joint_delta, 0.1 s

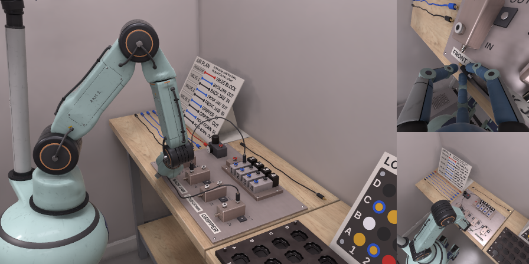R joints 26 27 136 74 54 10, 321 28 21, 20 71 -67, -19 -64 -74, 15, tips 0 -19 147, 15 7 149, -9 5 148. Torso joints 255. Camera -279 -1015 755, 53 73 -44, 81 -59 -2

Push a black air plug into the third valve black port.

R502481508490501513485t500500500i493499498m508496497
